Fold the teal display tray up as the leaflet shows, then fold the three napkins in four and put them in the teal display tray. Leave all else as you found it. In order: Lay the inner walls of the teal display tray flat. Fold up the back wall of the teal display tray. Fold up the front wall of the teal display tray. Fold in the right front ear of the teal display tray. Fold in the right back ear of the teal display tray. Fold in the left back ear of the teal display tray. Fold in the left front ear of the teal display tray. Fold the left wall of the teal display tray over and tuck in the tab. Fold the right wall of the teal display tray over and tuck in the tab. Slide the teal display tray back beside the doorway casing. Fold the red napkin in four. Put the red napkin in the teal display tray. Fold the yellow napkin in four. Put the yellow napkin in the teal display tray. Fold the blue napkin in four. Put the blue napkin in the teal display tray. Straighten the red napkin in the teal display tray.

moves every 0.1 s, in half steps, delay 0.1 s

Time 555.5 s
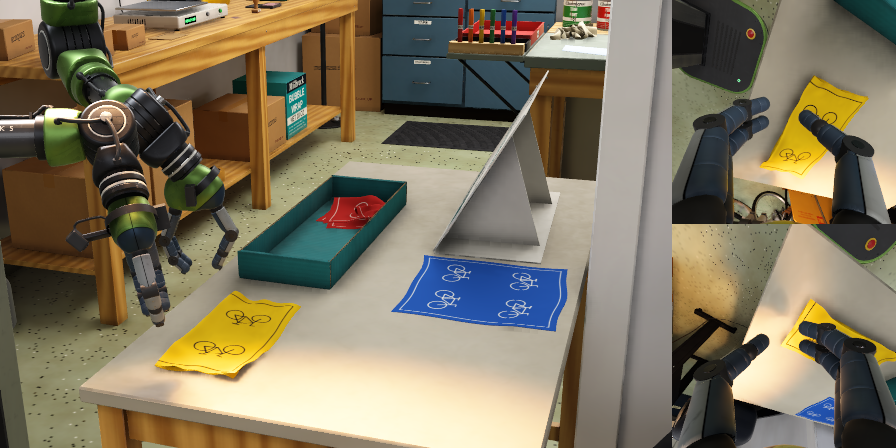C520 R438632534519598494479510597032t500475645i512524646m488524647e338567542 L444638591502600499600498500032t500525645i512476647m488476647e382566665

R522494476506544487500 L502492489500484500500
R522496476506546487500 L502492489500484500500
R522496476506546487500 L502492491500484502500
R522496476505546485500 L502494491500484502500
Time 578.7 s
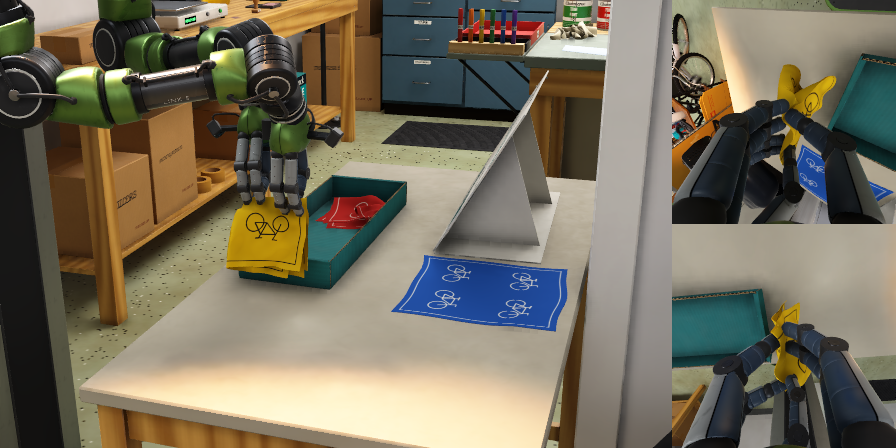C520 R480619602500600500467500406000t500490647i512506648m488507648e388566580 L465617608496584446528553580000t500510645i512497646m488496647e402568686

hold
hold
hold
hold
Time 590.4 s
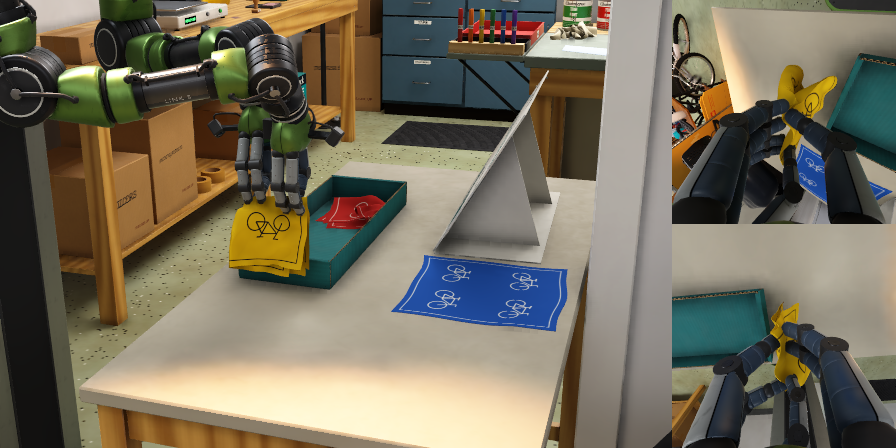C520 R480619603500600500467500406000t500490647i512506648m488507648e388566580 L465617609496584446528553580000t500510645i512497646m488496647e402568686

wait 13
R498506500e502506500 L498506500e502506500
R498518500e502520500 L498518500e502520500
R498532500e502534500 L498532500e502534500
R498536500e502538500 L498536500e502538500
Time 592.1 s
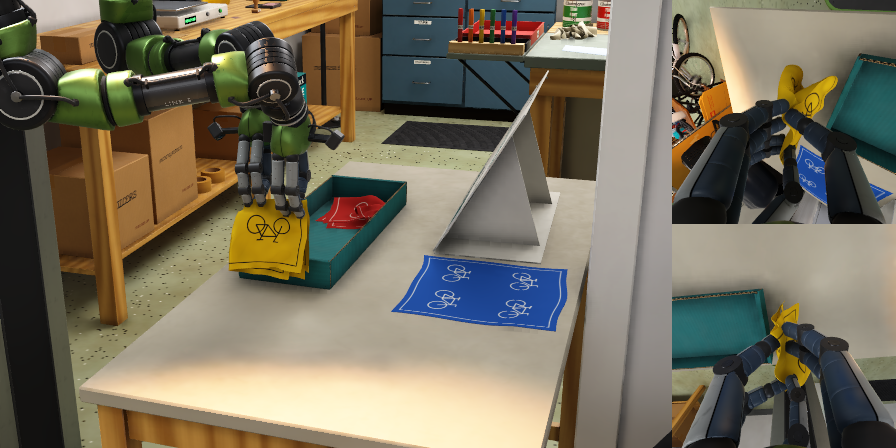C520 R480621603500600500467500406000t500490647i512506648m488507648e388567580 L465619609496584446528553580000t500510645i512497646m488496647e402569686

R498526500e502528500 L498526500e502530500
hold
hold
hold
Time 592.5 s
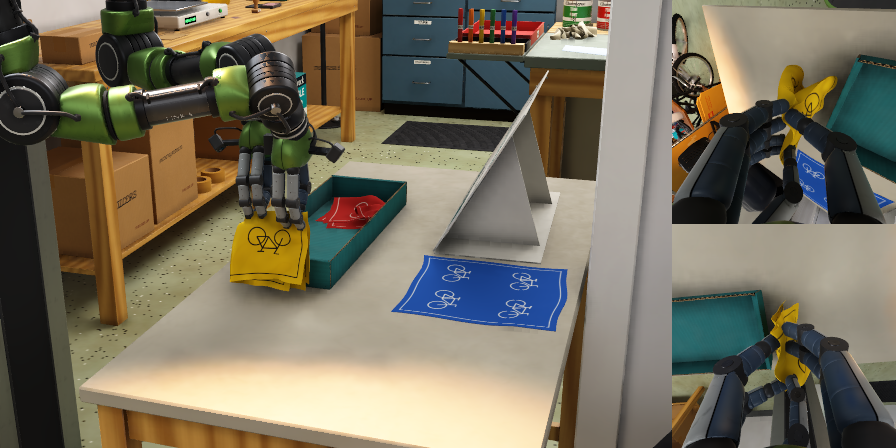C520 R480625603500600500467500406000t500490647i512506648m488507648e388573580 L465623609496584446528553580000t500510645i512497646m488496647e402575686

hold
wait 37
R502504510 L500504510
R503508518498500500500 L503510518498500500500
R505512526 L505514526
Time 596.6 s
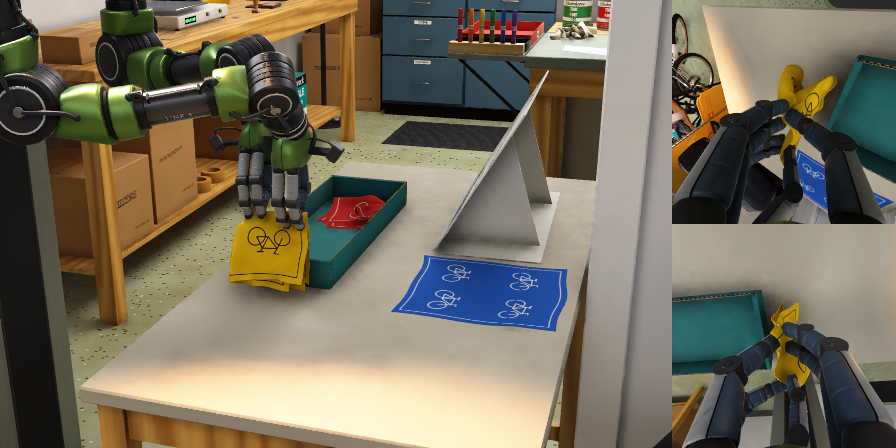C520 R480625603500600500467500406000t500490647i512506648m488507648e389573581 L465623609496584446528553580000t500510645i512497646m488496647e402575687

R505512528498500500500 L507514529
R505512529 L507514529498500500500
R505510529498500500500 L507514529
R508512531 L507516529496500501500
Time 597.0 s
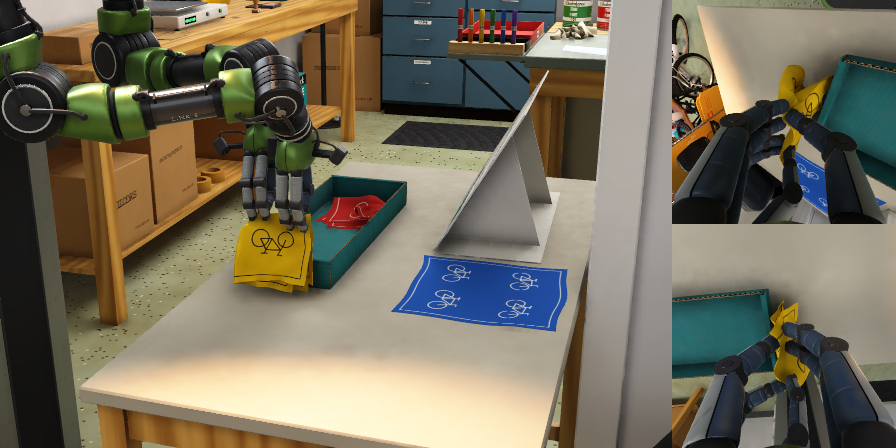C520 R481627607500600499467499406000t500490647i512506648m488507648e390572582 L466626613495583445528554580000t500510645i512497646m488496647e400575688

R510512533496500501500 L508516533
R512514534496500501500 L511518537496500499500
R512516534496500501500 L511516539496498499500
R512516534496500501500 L511518537496498499500
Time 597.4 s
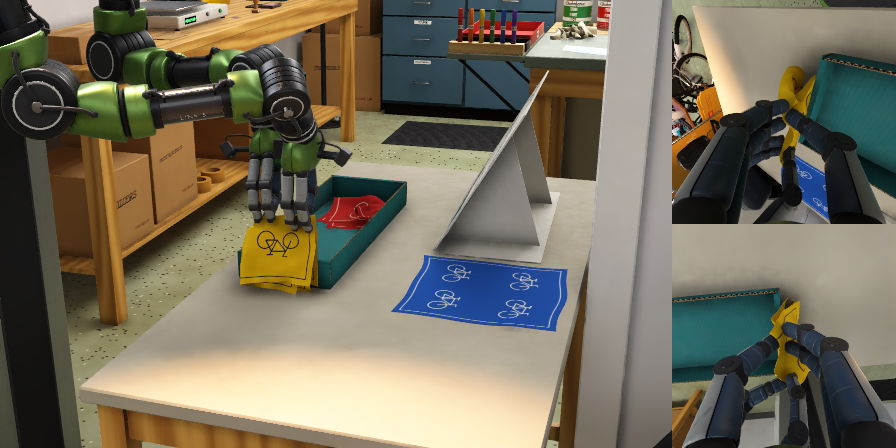C520 R483630613499600497467497406000t500490647i512506648m488507648e393571583 L468628619495582443528556578000t500510645i512497646m488496647e397574689

R512514534496500501500 L511516535496498501500
R511514535496500501500 L510518533496500501500
R511514535496500501500 L510518533496500501500
R508516533496500501500 L510520533496500501500
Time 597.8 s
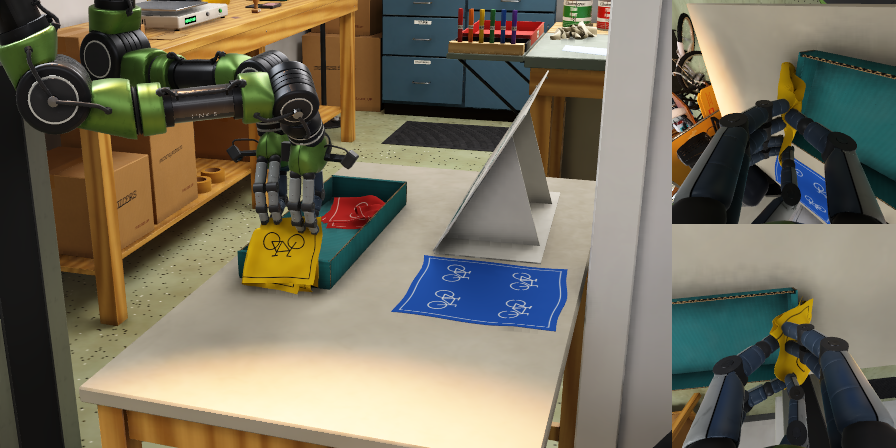C520 R486633619498600494467494406000t500490647i512506648m488507648e397570586 L470632625495581441527558577000t500510645i512497646m488496647e394574690

R508518531496500503500 L508520533494500501500
R508518533496500503500 L508520531494498501500
R508518531494500501500 L508520531494498499500
R510518531494500501500 L507520529496498501500
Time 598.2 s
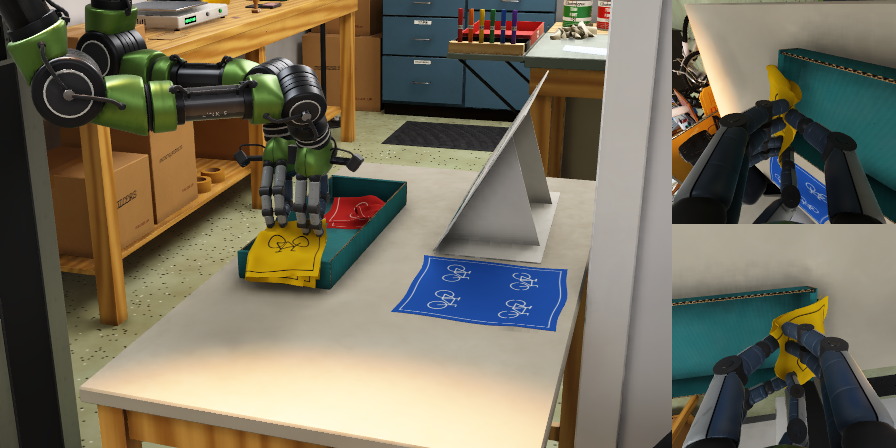C520 R487636624497600492467491406000t500490647i512506648m488507648e401569589 L472635631494579438526561575000t500510645i512497646m488496647e393574689

R510518531494500501500 L507518529496500501500
R512518530496500501500 L508516531496500501500
R510518531496500501500 L508516531494500499500
R509518529496500501500 L505518529494498501500
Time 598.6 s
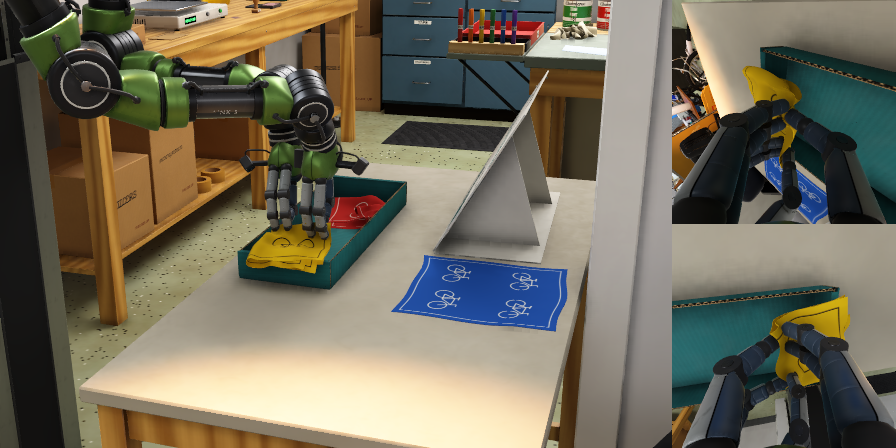C520 R489639630496599488467488406000t500490647i512506648m488507648e405566592 L474638636494577436526563573000t500510645i512497646m488496647e392574688

R507518527496500501500 L507520527
R507518525496500501500 L507520525496498501500
R504518524 L507522525
R507518525496500501500 L507520525496500499500
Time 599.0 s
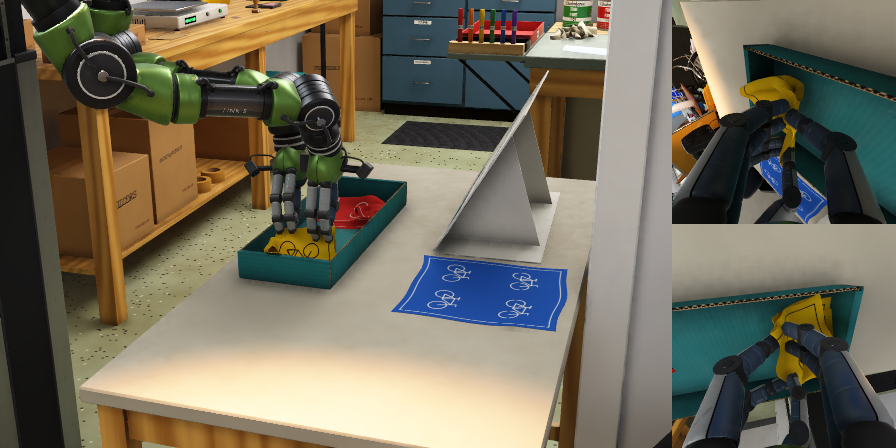C520 R491643635495599486467485407000t500490647i512506648m488507648e410563596 L475642641494574434525566571000t500510645i512497646m488496647e391574687

R506518523 L506520523
R508516521 L508518521498500500500
R505516517498500500500 L506518519
R503516518 L505516517498500500500
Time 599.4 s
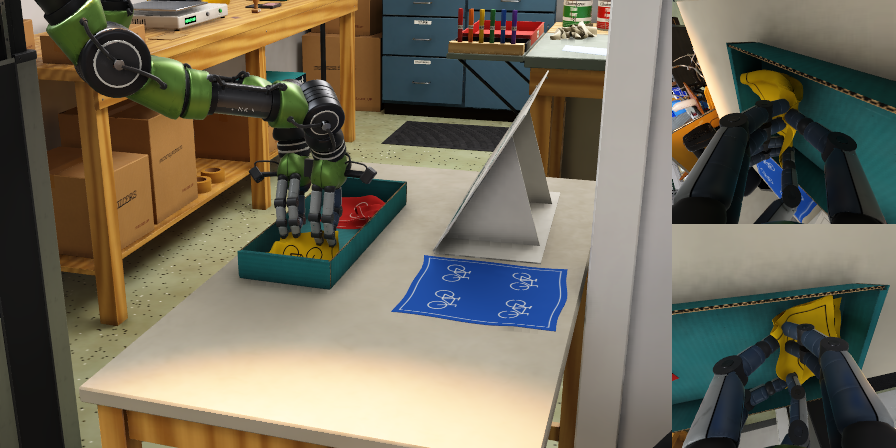C520 R493646639494598484467483407000t500490647i512506648m488507648e416559600 L477646645494573432525567570000t500510645i512497646m488496647e393574685

R503516518498500500500 L503516518
R503516518 L505516517
R503516516498500500500 L503516516498498500500
R502512510 L502512510
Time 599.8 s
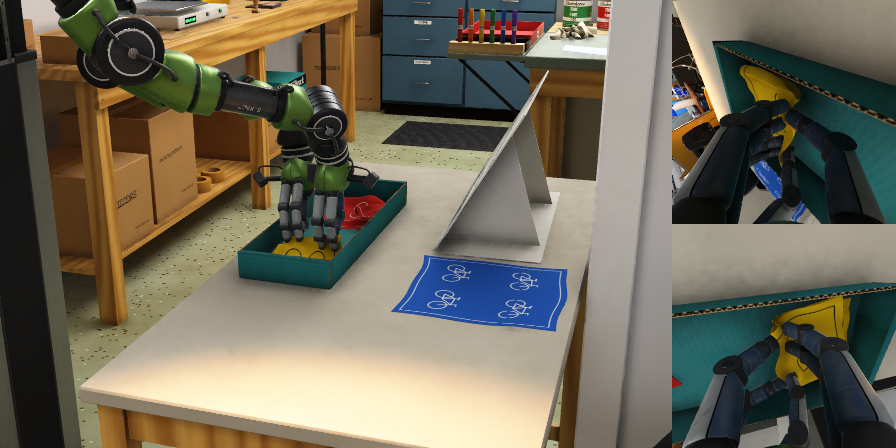C520 R494650642494598482468481407000t500490647i512506648m488507648e420555603 L478649649494572431525568569000t500510645i512497646m488496647e394574685

hold
R498500500
hold
hold
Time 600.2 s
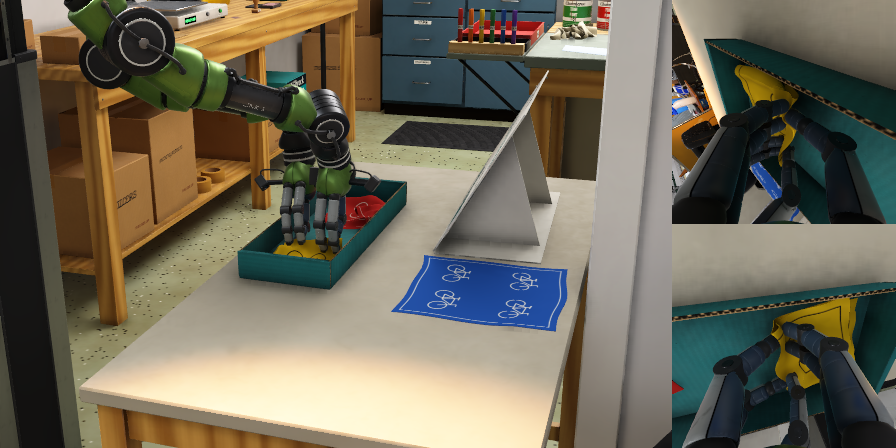C520 R494651643494598482468481407000t500490647i512506648m488507648e422554604 L478650650494572430524569569000t500510645i512497646m488496647e394574684

L498498500
hold
hold
hold
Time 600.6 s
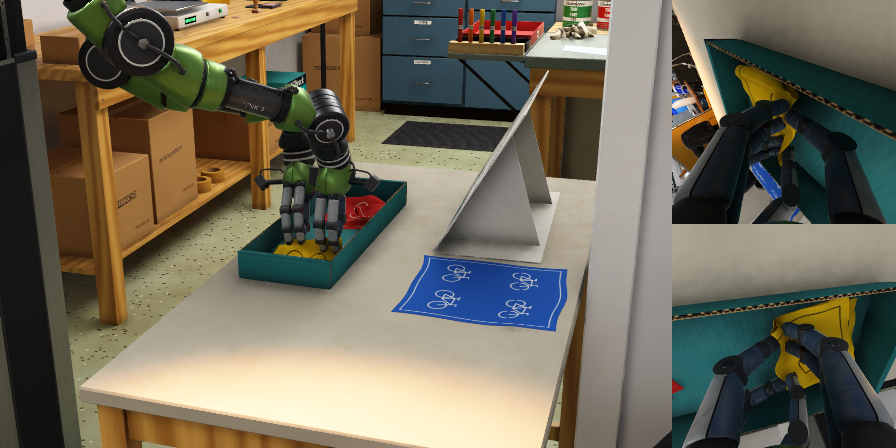C520 R494651643494598482468481407000t500490647i512506648m488507648e422554604 L478650650494572430524569569000t500510645i512497646m488496647e394574684

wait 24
R498498500t500510496i500492496m500494497 L498500500502500500500t500493497i500504498m500505497
R498498502502500500500t500502497i500500497m500501498 L500500502t500499499i500497500m500498499
Rt500494499i500509498m500508499 L500500502504502499500t500506500i500489500m500490500
R499498504504500499500t500490499i500512498m500510499 L501500504t500509500i500487500m500487500
R501496506506500497500t500490500i500512500m500510500 L501498506506502499500i500488500
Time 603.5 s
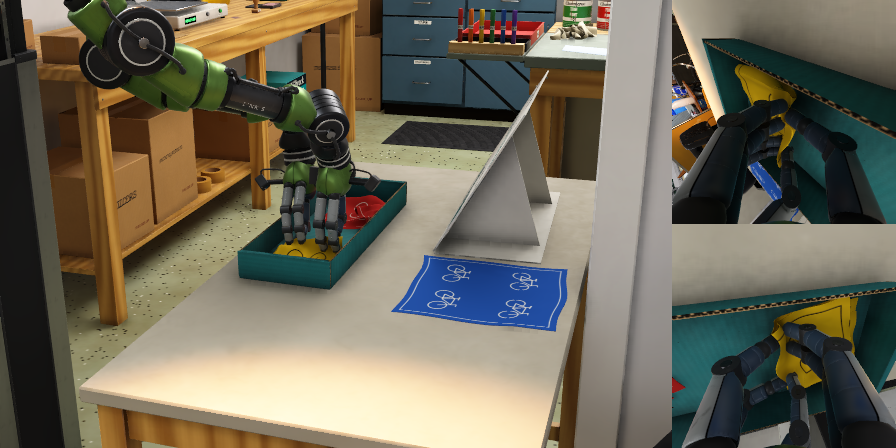C520 R494651644494598483468481407005t500488645i512509646m488511646e422554604 L479651650494573432524568570003t500512645i512492646m488492646e395574684

R502496510509500496500t500495500i500507500m500506500 L502498510509500496500i500493500
R503496516513500495500m500502500 L505498515513500495500i500497500
R506496521515500495500 L506498523516502497500
R507492525515500493500i500500501 L507494527518502497500
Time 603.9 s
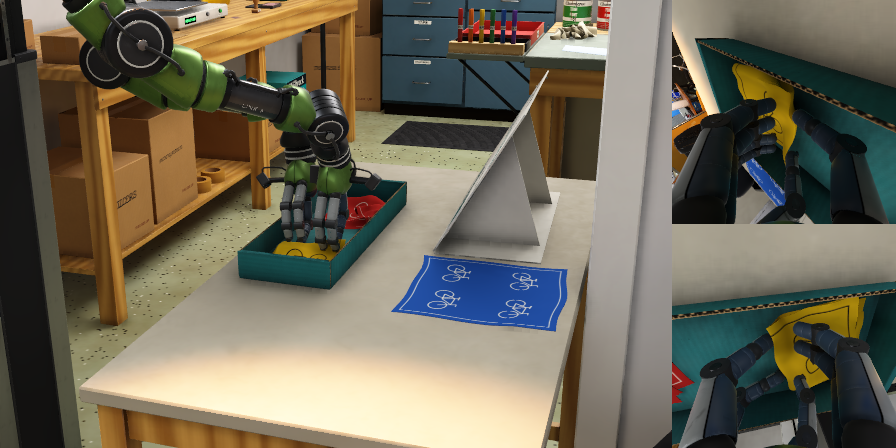C520 R495651646496599488467487406020t500481645i512519646m488518646e421555604 L479651652495576436525563573018t500518645i512483646m488483647e394574684

R509488527515500493500 L509488529518502497500
R507476525515500493500i500499500 L507476525516502497500
R506464523513500495500 L506464521514502497500
R503452514511500496500 L503450514512502498500
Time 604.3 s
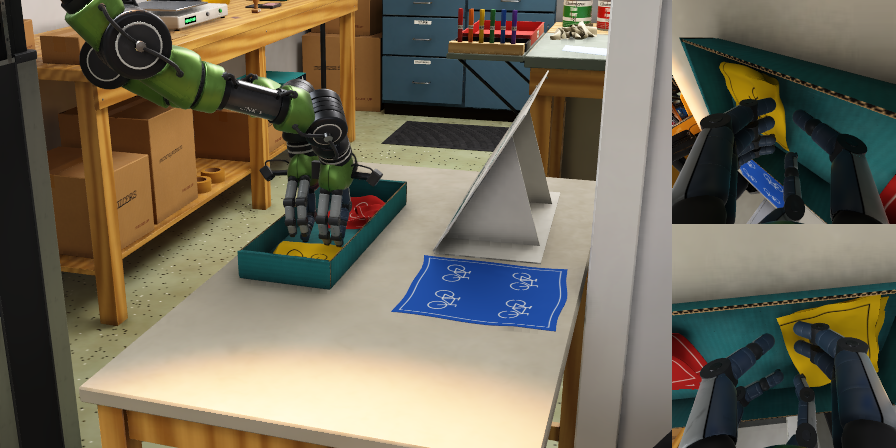C520 R497649651499600496467496406020t500481645i512519647m488518646e421555603 L481649657495582443527556578018t500518645i512483646m488483647e395574684

R501444508509500496500 L501444506510502498500
R498442500509500496500 L498440502508500499500
R498442500507500497500 L498444500508500499500
R498460498506500499500 L498460498
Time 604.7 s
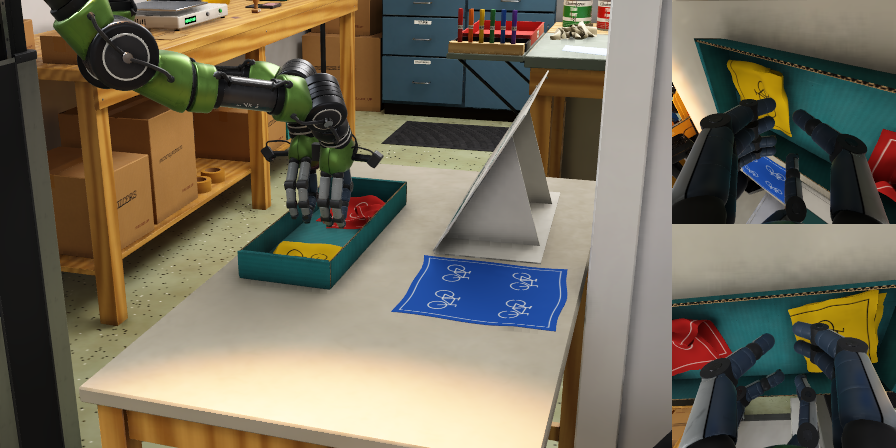C520 R497639653501600503467503406020t500481645i512518646m488518646e415560600 L482639659496586449528550582018t500518645i512483646m488483647e393574685

L498478498
hold
hold
hold
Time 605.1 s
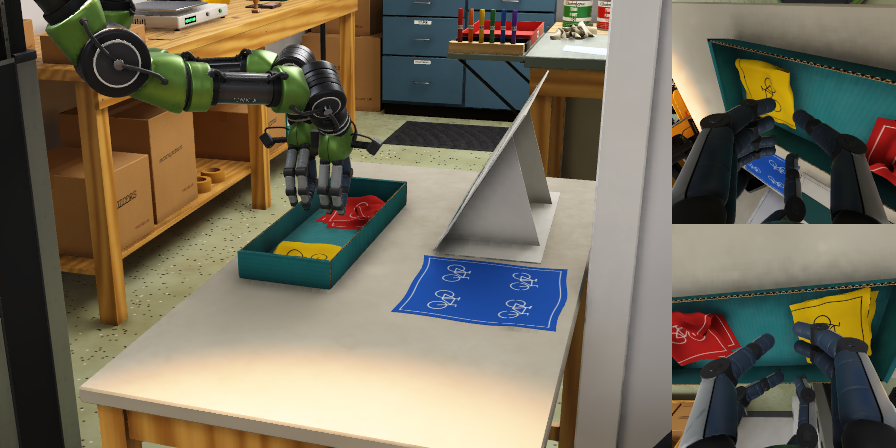C520 R498635653502600505467505406020t500481645i512518646m488518646e414561599 L482635659496587450529549582018t500518645i512483646m488483647e393574685

R495494487500496498500t500495500i500505500m500505500 L500496500502502500500t500505500i500495500m500495500
R492490469497490496500t500487500i500513500m500513500 L503492504502504500500t500507500i500493500m500493500
R488484445493480495500t500479500i500521500m500521500 L505486507504508501500
R486480425491472494500t500475500i500526500m500526500 L506484509506510501500t500503500
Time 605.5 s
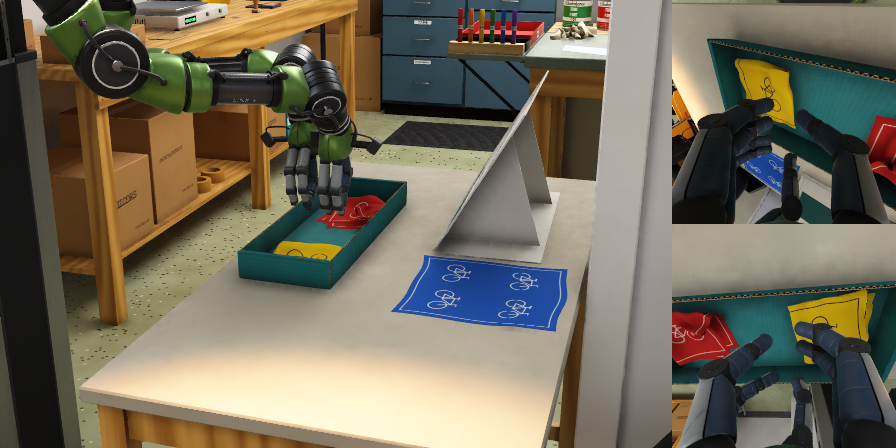C520 R497634650503600504470505405035t500473645i512525647m488525647e412562597 L482635660496587451530548582028t500523645i512478646m488478647e394574685

R483476410488466492500t500473500i500528500m500528500 L508482509509512502500
R482476404488464492500t500473500i500528500m500528500 L508482509509514502500
R484476401488464492500t500472500i500527500m500527500 L508482511507514503500
R484478403488464492500t500482500i500517500m500517500 L508484513507514503500
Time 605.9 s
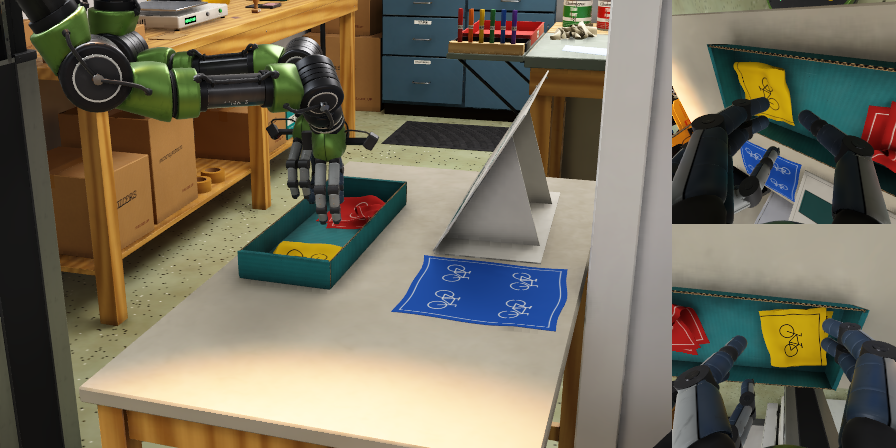C520 R495631637507600499487500401092t500445646i512554647m488554647e408565593 L483632661491589455534545582032t500525645i512476646m488476647e396574685

R488482415486462492500t500489499i500511499m500511499 L506486513507512503500
R495486430484458491500 L506484511508512501500
R499490441482456491500 L508482511508512501500
R502490447482456491500 L508482509509512502500
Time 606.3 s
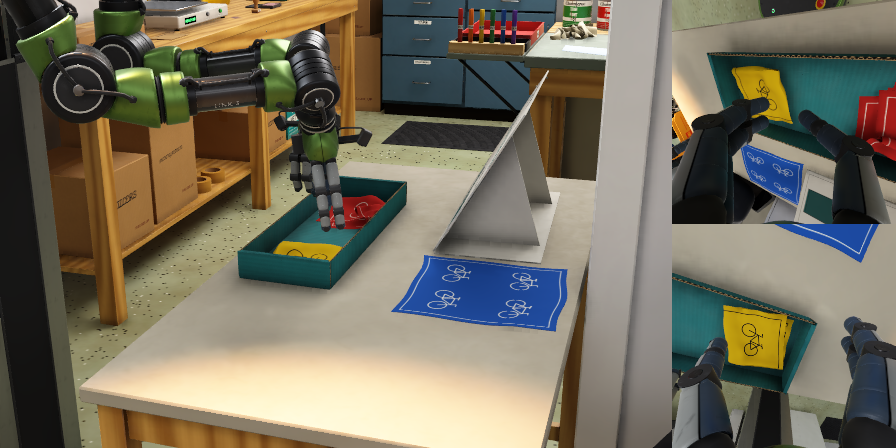C520 R494628621514599493513492401126t500425645i512573647m488574647e404567587 L485630664487590460541542581032t500525645i512476646m488476647e400575684

R503492449482458493500 L508482509507512503500
R503492449482458493500 L507482507507514503500
R503492449482458493500 L507482505507514503500
R503494451482456491500 L507482505508514501500
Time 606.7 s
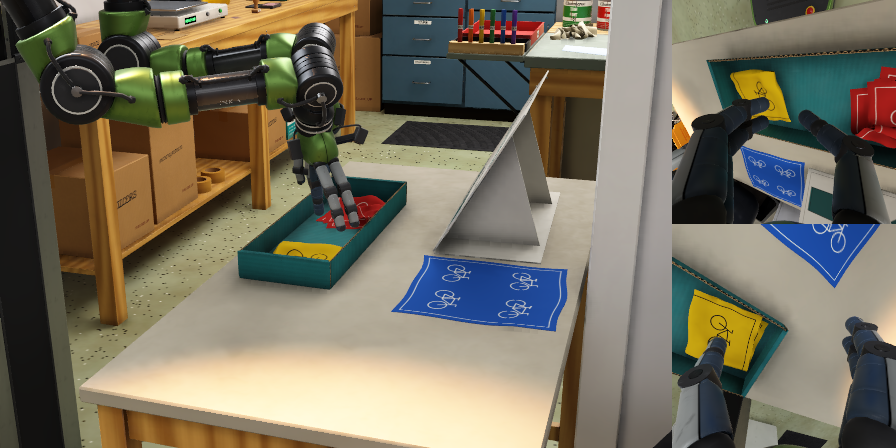C520 R495627613520597488534482408126t500425645i512573647m488574647e405567586 L487627665483592464545540580032t500525645i512476646m488476647e403575684

R503494451482456491500 L507482503506512499500
R503492451482456491500 L508480501505512495500
R503490449482458493500 L507480497503512493500
R503492449482458493500 L507480495505514493500
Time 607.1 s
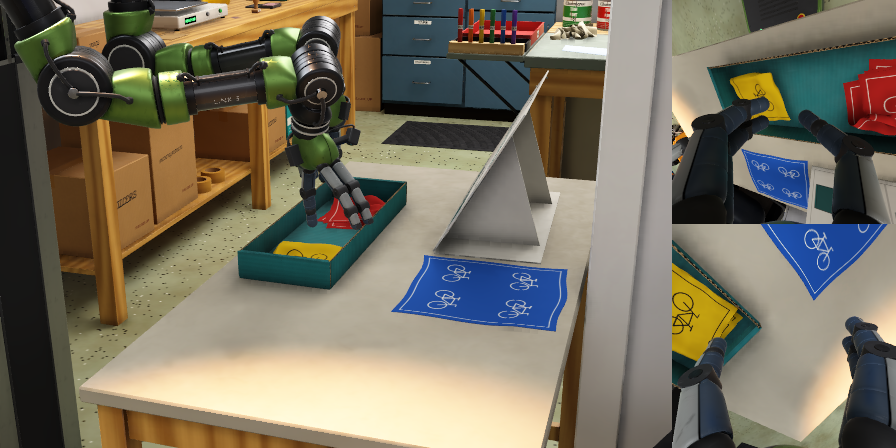C520 R496626603530594485558469425126t500425645i512573647m488574647e404568585 L488624666480593469553536577032t500525645i512476646m488476647e405575683

R503492453483458495500 L507482493503514493500
R504494458481456495500 L508482490503512493500
R508494468480456500500 L508482490502512491500
R509494474480458502500 L508480490502512491500
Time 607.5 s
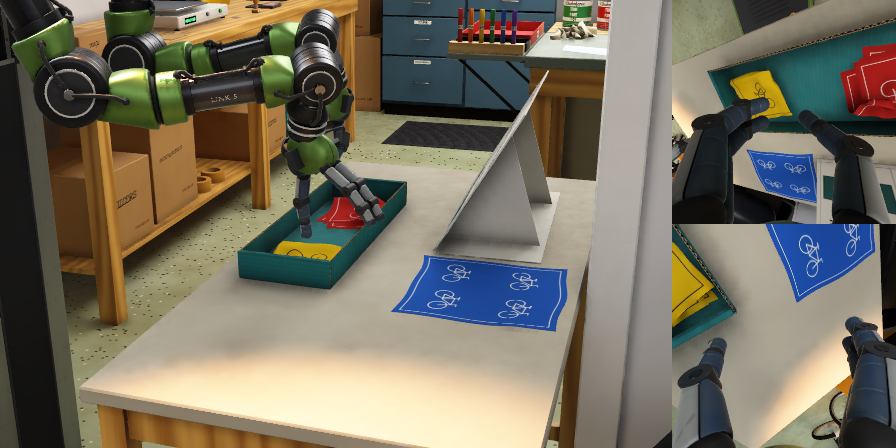C520 R498625595537591484574460445126t500425645i512573647m488574647e404568584 L490621665482594473560533573032t500525645i512476646m488476647e405575683

R512492479478458504500 L508482490502512491500
R512492479478458504500 L508482490503512493500
R512492479479458506500 L508482490503514493500
R512494479479460506500 L508482490503514493500
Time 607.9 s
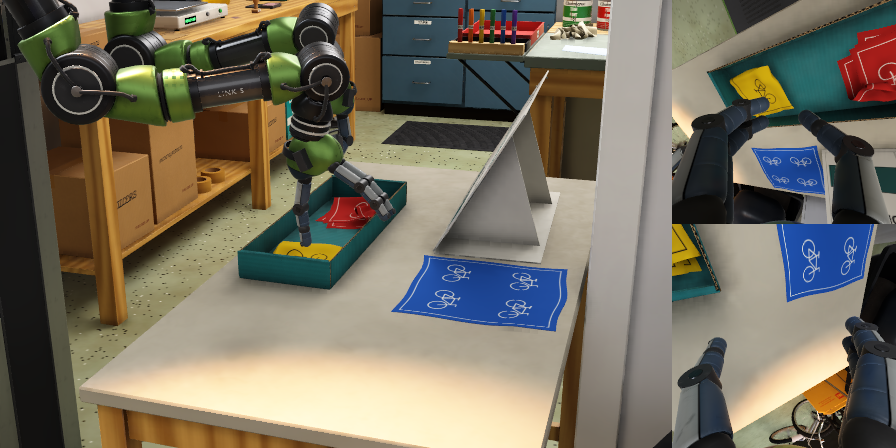C520 R500624591540590483585457471126t500425645i512573647m488574647e408566584 L492618664484596476566528569032t500525645i512476646m488476647e406575683

R512492479478460504500 L508482490502512491500
R512492479478458504500 L508482490504512491500
R512492479478458504500 L506480491503512493500
R513492481478458504500 L506480491503512493500
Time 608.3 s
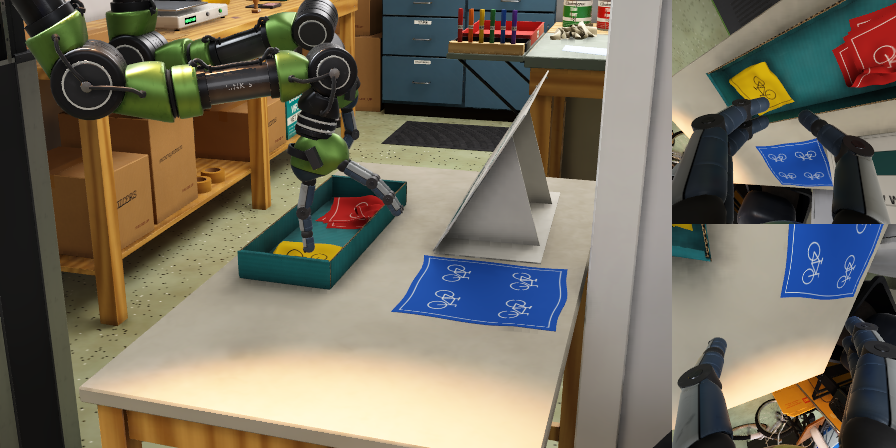C520 R503623588542589482590457495126t500425645i512573647m488574647e409565585 L494615662487597478572524565032t500525645i512476646m488476647e406575683

R513492481478458504500 L506480491503512493500
R511492482479458506500 L508482490502512491500
R511490484481458508500 L506482491502514491500
R512490488481458508500 L506482489502514491500
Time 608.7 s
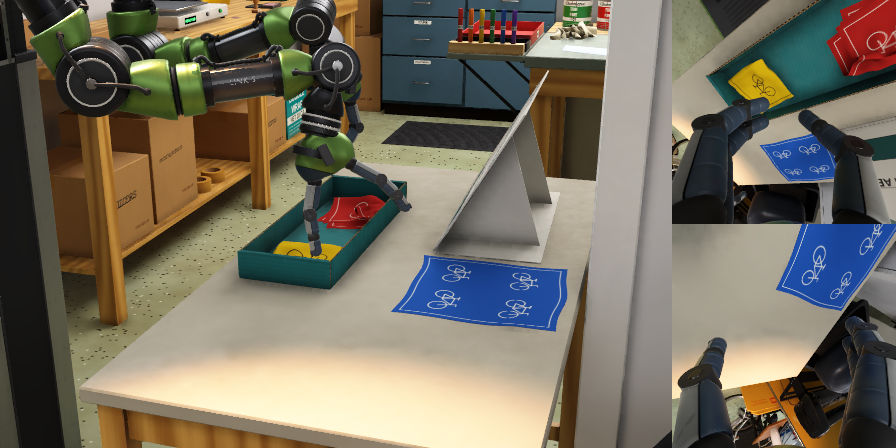C520 R506621584544588482588462527126t500425645i512573647m488574647e411564586 L496612661489598481578520559032t500525645i512476646m488476647e407575683

R513488492483458509500 L506482489503514493500
R513488495484458511500 L508480490503512493500
R513486495484458513500 L508480490503512493500
R514486497484458513500 L508482490503512493500
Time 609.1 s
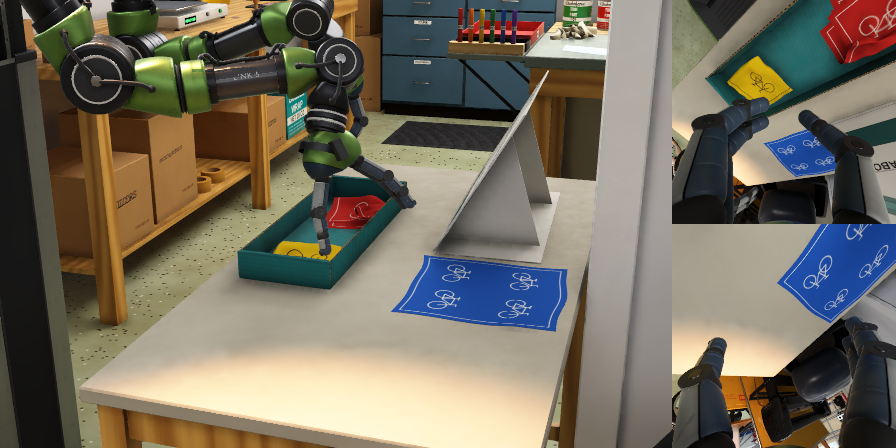C520 R508620583543589484580471552126t500425645i512573647m488574647e413563587 L497609659492598484583515553032t500525645i512476646m488476647e407575683

R514486497484458513500 L506482491504512491500
R514488497484458513500 L506480491504514491500
R513486495484458513500 L506480491502514491500
R515486495484458513500 L508482490503512493500
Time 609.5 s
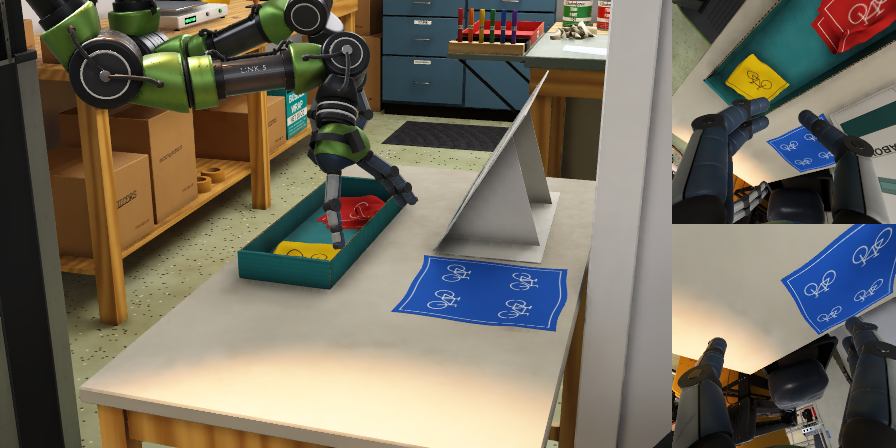C520 R511618583540591486568481571126t500425645i512573647m488574647e415562588 L499606658495599487587511548032t500525645i512476646m488476647e407575683

R515486495484458513500 L508484488503512493500
R516488497484458513500 L508482488503512493500
R516486497484456513500 L508482486503512493500
R514486497484456513500 L508482486503514493500
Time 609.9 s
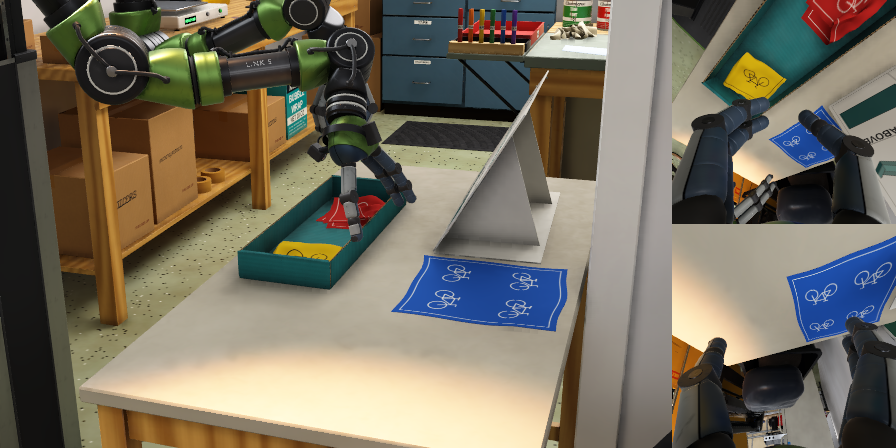C520 R514616582535593487546495588126t500425645i512573647m488574647e418560589 L501603656498599489591506540032t500525645i512476646m488476647e408575682

R514486497486456513500 L507482484503514493500
R516486497486456513500 L507480480503514495500
R518484499490456512500 L508480478501514496500
R522484500492456512500 L510480478501514496500
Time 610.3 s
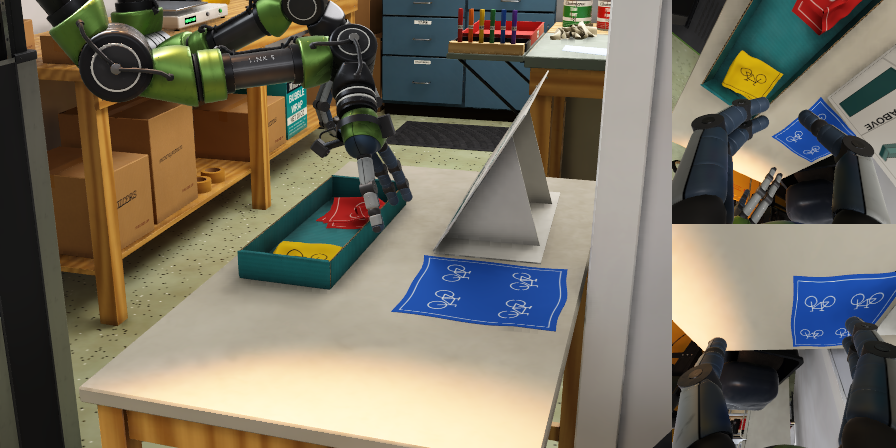C520 R517613582531594488521506598126t500425645i512573647m488574647e419560589 L503600653501600491595502532032t500525645i512476646m488476647e410575681

R525482502494456511500 L510482478501514496500
R527482501494456511500 L510482478503514495500
R527480501492456514500 L508482478504514497500
R525480503492456514500 L509480480502514498500
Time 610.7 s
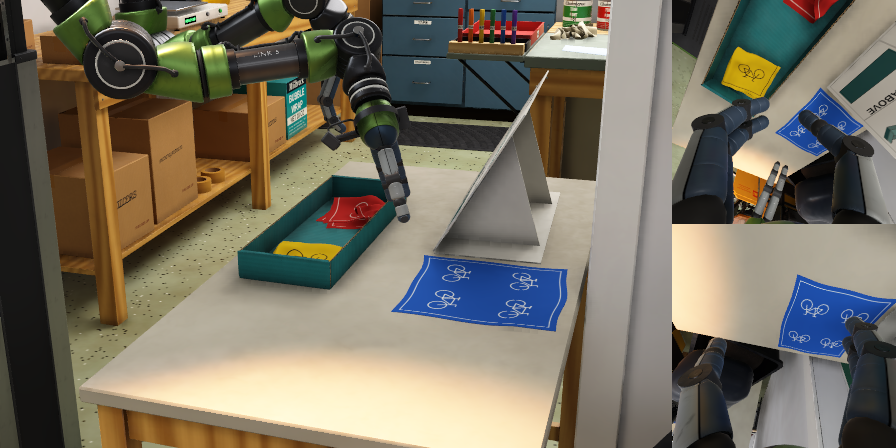C520 R522611583526596492494510599126t500425645i512573647m488574647e421558589 L505597649503600492597500524032t500525645i512476646m488476647e413574680

R525480503494456513500 L508480478501514496500
R527480503494456513500 L508480478501516496500
R527480501494454513500 L508482478503514495500
R525482502494454513500 L510482478503514495500
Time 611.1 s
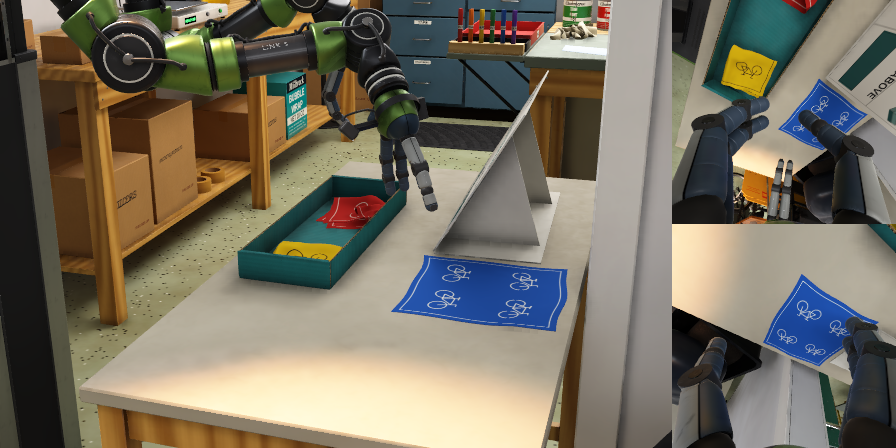C520 R526608583520598494471512595126t500425645i512573647m488574647e423556589 L507595646504600493599498517032t500525645i512476646m488476647e415574679

R525482502494456511500 L510482478503514495500
R527482503494456511500 L510482478501514496500
R529482503496456511500 L508482478501514496500
R533480504500454510500 L508482478502514498500
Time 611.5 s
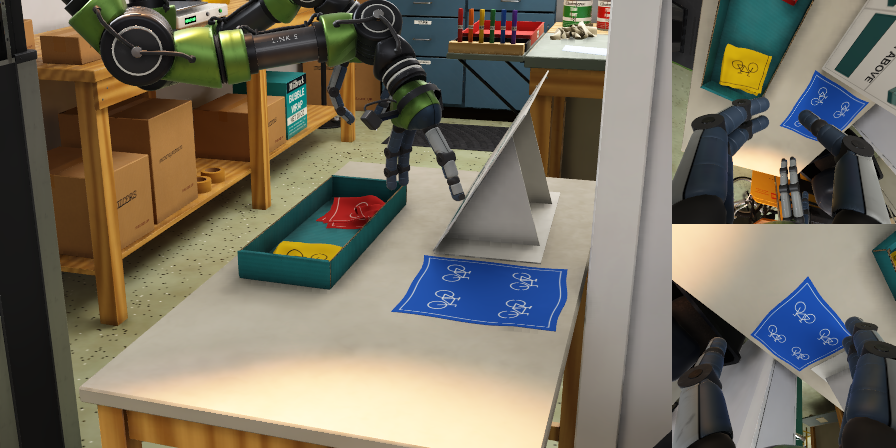C520 R530605584514599494445512583126t500425645i512573647m488574647e427554588 L509592643505600494600495508032t500525645i512476646m488476647e417574678

R533478502502454510500 L510482478502514498500
R535478502502454510500 L510480478503514495500
R533478502502454510500 L509480480503514495500
R535480504502454510500 L509480480503516495500
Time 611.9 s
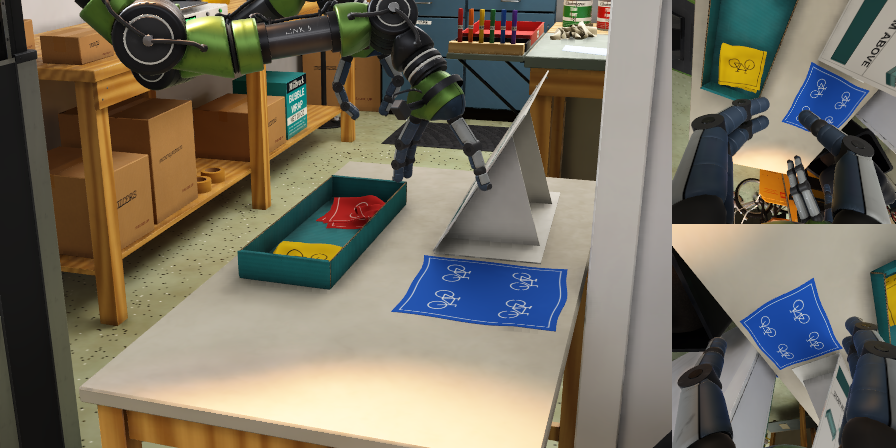C520 R536602585508600497424508565126t500425645i512573647m488574647e432549587 L511589639507600495600493500032t500525645i512476646m488476647e420573676

R533480502502454510500 L509480480501514496500
R533480502502456510500 L509482480501514496500
R527482503501464508500 L505486483502512498500
R519486503503474506500 L504490487502508498500
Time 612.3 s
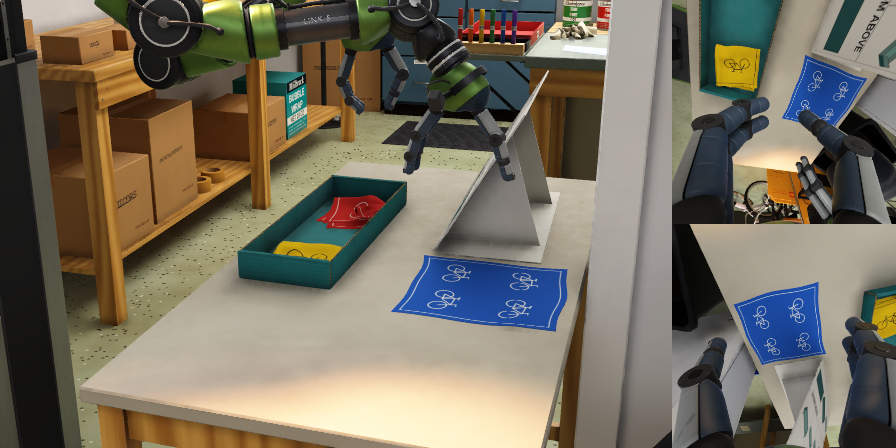C520 R543599585502600499409502542126t500425645i512573647m488574647e439543585 L513586636509600496599491491032t500525645i512476646m488476647e423573674

R508490501502484502500
L500496498
hold
R496498501500500500500
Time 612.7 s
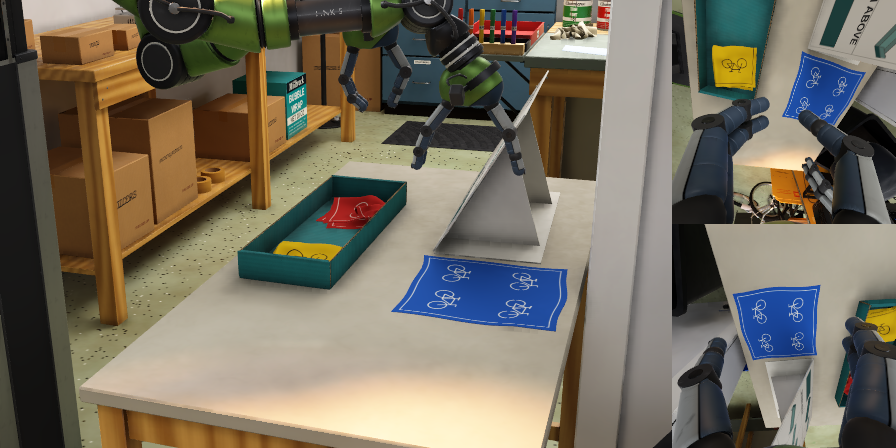C520 R545598586499600500405499530126t500425645i512573647m488574647e442539585 L514585634510599496599490488032t500525645i512476646m488476647e424572674

hold
hold
hold
R498504498 L498504498
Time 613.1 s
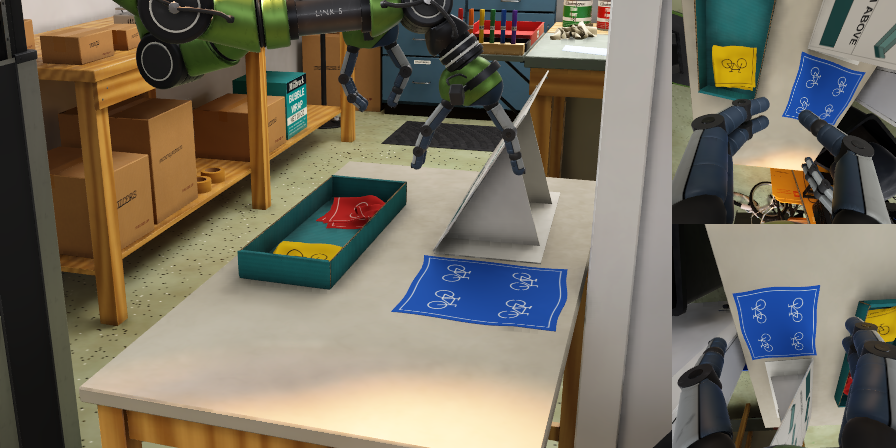C520 R545598586499600500405499530126t500425645i512573647m488574647e442539585 L514584634510599496599490488032t500525645i512476646m488476647e424572673

R498514498e504510499 L496514499e504516499
R496528499e504526499 L496528499e504530499
R496542501e504542499 L496542499e504544499
R498552500e504546499 L498554500e502550500
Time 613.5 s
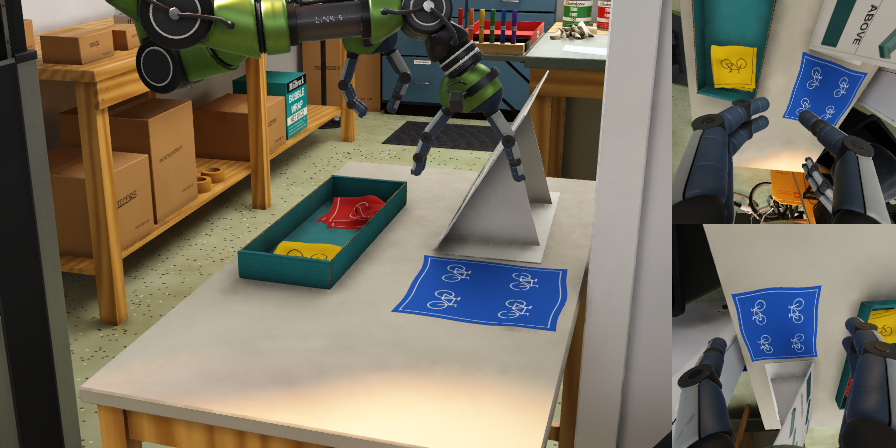C520 R545602586499600500405499530126t500425645i512573647m488574647e442543585 L514589634510599496599490488032t500525645i512476646m488476647e424577674

R498560500e504548499 L498562500e498554500
R498562498e504548499 L498562500e498554500
R496556499e504548499 L498556498e502552500
R496550499e504548499 L498550498e504550499
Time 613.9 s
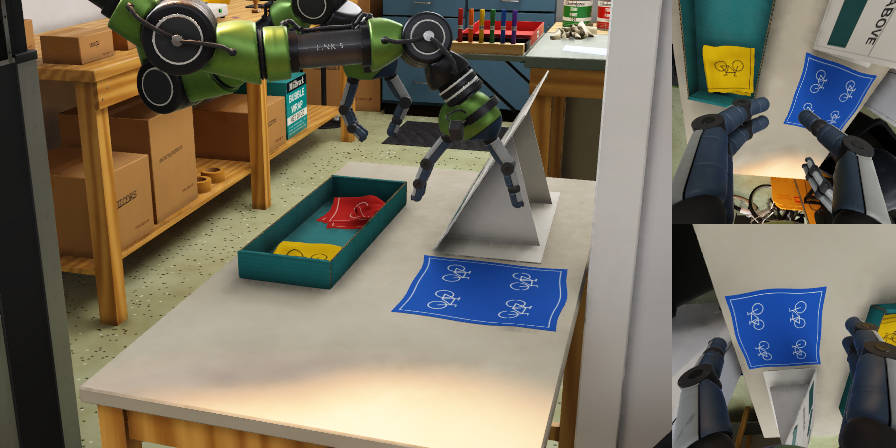C520 R545612586499600500405499530126t500425645i512573647m488574647e442550585 L514598634510599496599490488032t500525645i512476646m488476647e423584674

R496548501e504548499 L498548498e504550499
R496550501e504546499 L498550500e504550499
R498548500e504546499 L498548500e504550499
R498548498e504546499 L498550500e504552499
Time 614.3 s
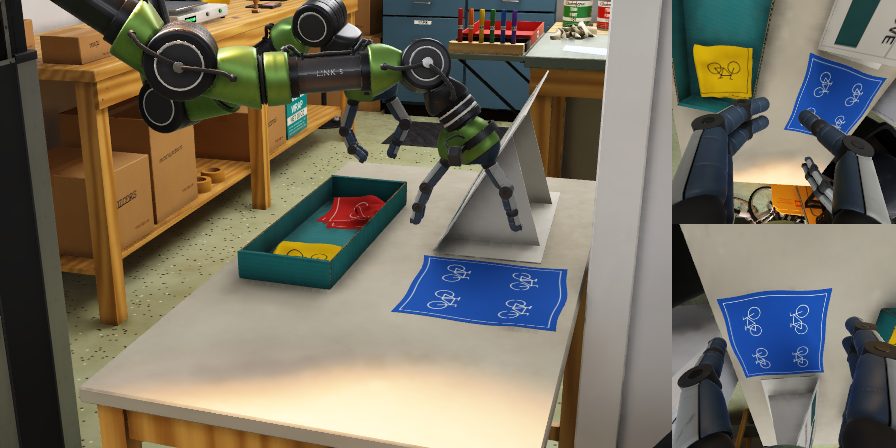C520 R545621586499600500405499530126t500425645i512573647m488574647e442559585 L514607634510599496599490488032t500525645i512476646m488476647e423592674

R498548498e504548499 L498550500e504552499
R496550499e504548499 L498550498e504552499
R496550501e504548499 L498550498e504552499
R496550501e504548499 L498550498e504552499
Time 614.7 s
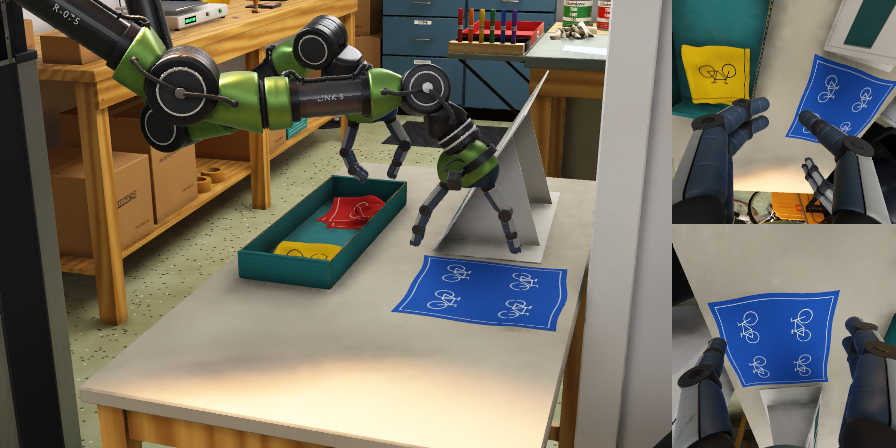C520 R545629586499600500405499530126t500425645i512573647m488574647e442568585 L514616634510599496599490488032t500525645i512476646m488476647e423601674

R498550500e504548499 L496550501e504552499
R498550498e504548499 L498550500e504552499
R498548498e504548499 L498548500e504552499
R498546498e504548499 L498546500e506552497
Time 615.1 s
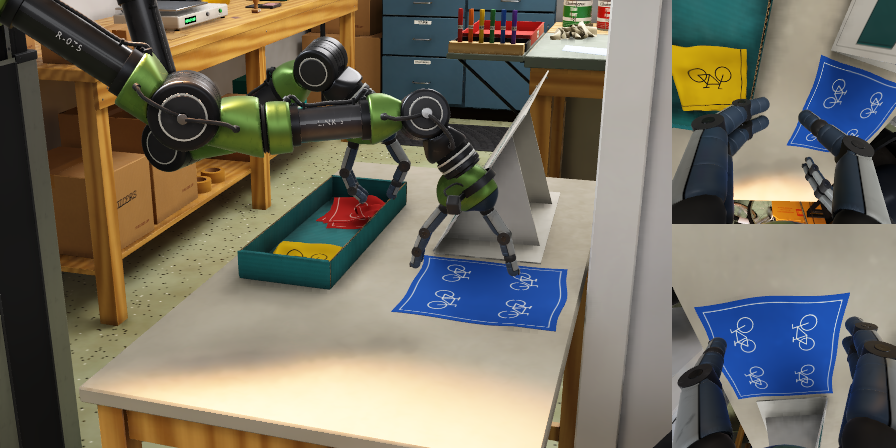C520 R545640586499600500405499530126t500425645i512573647m488574647e442579585 L514626634510599496599490488032t500525645i512476646m488476647e423613674

R498538500e502550500 L498538498e507550497
R496526501e502536500 L498526498e507538497
L498512498
hold
